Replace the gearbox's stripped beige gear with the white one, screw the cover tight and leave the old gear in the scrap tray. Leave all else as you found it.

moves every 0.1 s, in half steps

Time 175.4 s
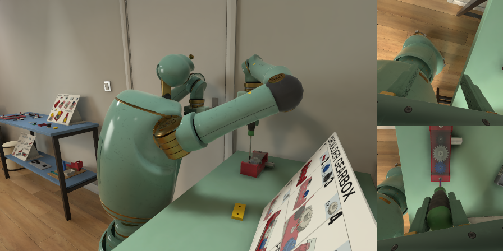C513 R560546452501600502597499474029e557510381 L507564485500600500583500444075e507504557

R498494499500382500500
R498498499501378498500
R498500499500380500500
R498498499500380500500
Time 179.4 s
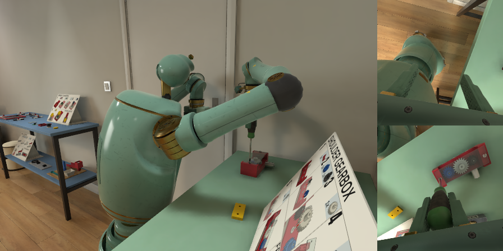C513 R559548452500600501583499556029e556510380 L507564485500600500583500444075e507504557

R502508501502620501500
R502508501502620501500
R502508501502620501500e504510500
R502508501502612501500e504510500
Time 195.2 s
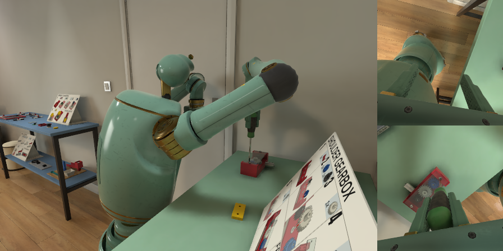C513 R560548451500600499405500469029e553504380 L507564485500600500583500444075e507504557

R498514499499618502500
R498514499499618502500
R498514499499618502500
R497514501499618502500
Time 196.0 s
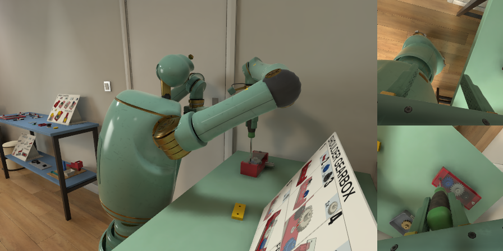C513 R559548451499600500483500598029e555508380 L507564485500600500583500444075e507504557

R502514501501618503500
R501514503499618502500
R501514503499618502500
R501514503501616503500
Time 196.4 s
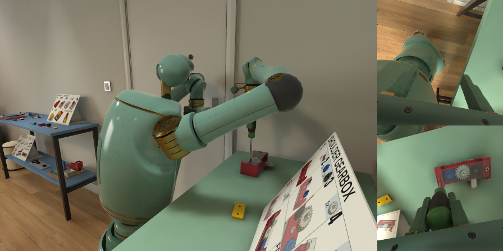C513 R559548451499600501563499578029e557510380 L507564485500600500583500444075e507504557

R502514501501618503500
R502514501502618501500
R502514501501618503500
R504514500501618503500
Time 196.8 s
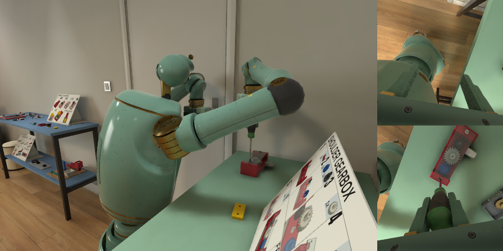C513 R560548452501600502600499503029e558513380 L507564485500600500583500444075e507504557

R504514500501608503500e505514498
R502514501500570500500e504510500
R500514500500528500500
hold
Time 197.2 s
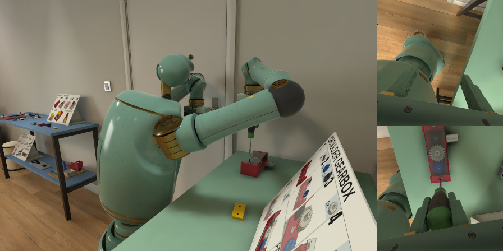C513 R560548452502600502588499453029e558514381 L507564485500600500583500444075e507504557

hold
R502496501
R502482501500492500500
R498480499500452500500
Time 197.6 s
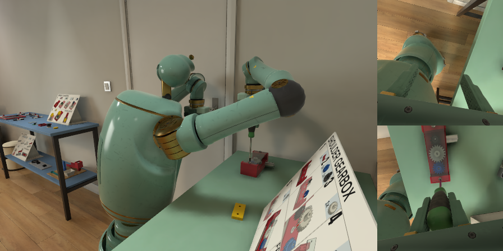C513 R560547452501600502589500454029e558513381 L508564485500600500583500444075e507504557

R494488500500410500500
R496498498500388500500
R500500500501384498500
R498498499501384498500
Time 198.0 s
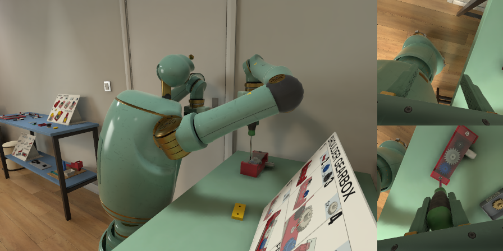C513 R560546452500600502596500527029e557510380 L508564485500600500583500444075e507504557

R496498498501384498500
R496498498500384500500
R498500499500384500500
R498498499500384500500
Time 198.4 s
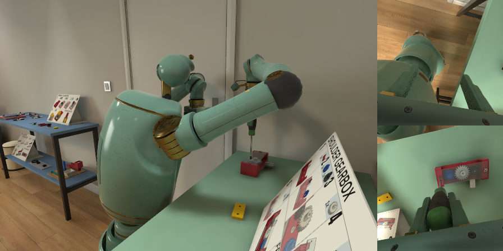C513 R559546451498600501543500590029e555508380 L508564485500600500583500444075e507504557

R499498497501384498500
R499498497501384498500
R499498497501384498500
R499498497500382500500
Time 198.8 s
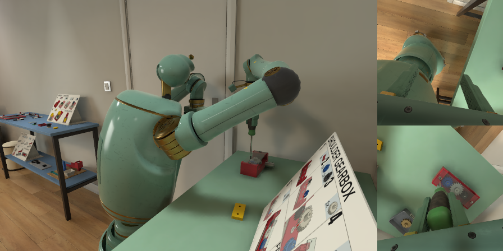C513 R559546451498600500460499592029e554506380 L508564485500600500583500444075e507504557

R499500497500382500500
R501500498500384500500
R500498500501384498500
R500498500501382498500
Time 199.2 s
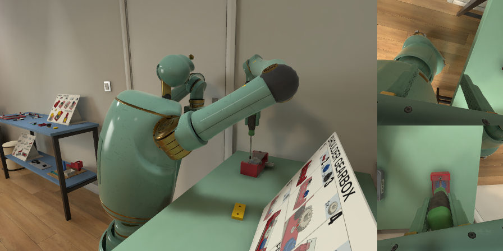C513 R560546451499600498405500530029e553504380 L508564485500600500583500444075e507504557

R500498500500384500500
R503498499500384500500
R502498501500384500500
R500500500500382500500
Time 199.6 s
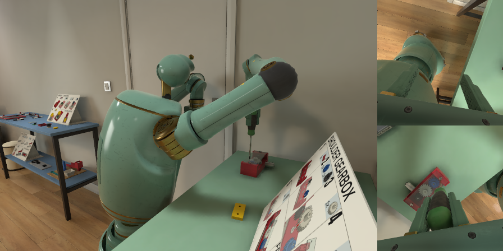C513 R560546451501600498415500448029e552503380 L508564485500600500583500444075e507504557

R499500502500390500500
R500498500500432500500
R498498499500476500500
R498498499500496500500
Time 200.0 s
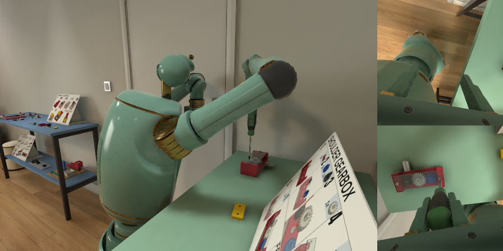C513 R560546451501600499452500412029e552502380 L508564485500600500583500444075e507504557

hold
hold
R500506500
R500516500
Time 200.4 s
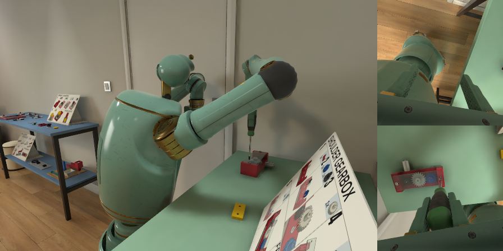C513 R560547451501600499453500412029e552502380 L507564485500600500583500444075e507504557

R500526500
R498528499500508500500
R496520498500548500500
R498518499499592502500
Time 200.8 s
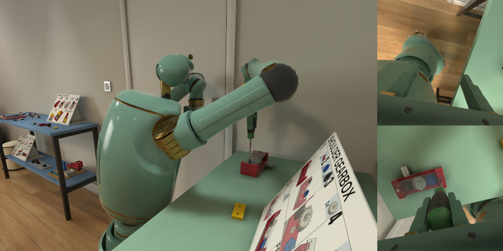C513 R560549451502600499434501425029e553504380 L507564485500600500583500444075e507504557

R501518498501614503500
R499518497501620503500e506512500
R498518499499622502500
R498518499499620502500
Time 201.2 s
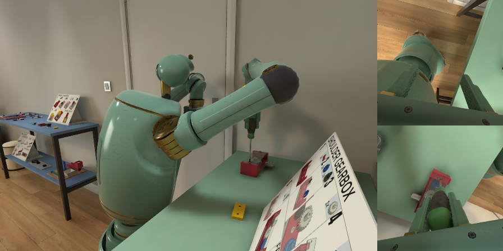C513 R560549451500600498400500503029e554505380 L507564485500600500583500444075e507504557

R498518499499620502500
R498518499501620503500
R500518500501620503500
R500518500501620503500
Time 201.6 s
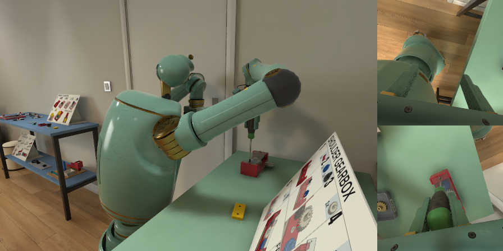C513 R559549451499600500438500578029e555507380 L507564485500600500583500444075e507504557

R499518502499622502500
R499518502499622502500
R501518503501620503500
R502518501500620504500
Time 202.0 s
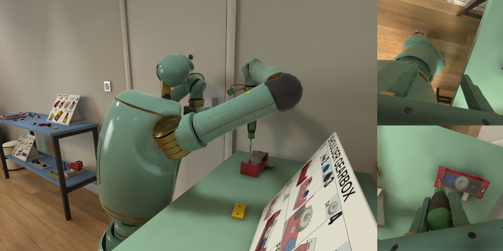C513 R559549451499600501520499598029e556510380 L507564485500600500583500444075e507504557

R501516503501622503500
R501516503501616503500
R502516501501576503500
hold
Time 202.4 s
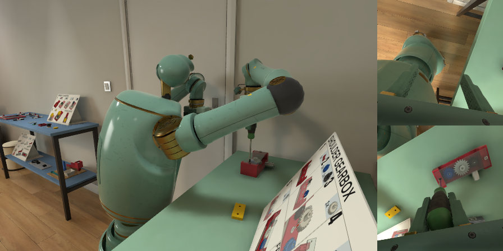C513 R559550452500600502574499567030e557512380 L507564485500600500583500444075e507504557

hold
hold
R500516500500522500500
R502516501500534500500
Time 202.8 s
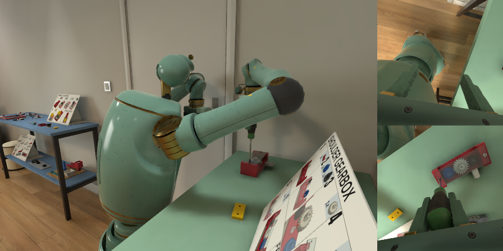C513 R559550452500600502579499561030e557512380 L507564485500600500583500444075e507504557

R502516501499528502500
hold
hold
R501500498500500500500
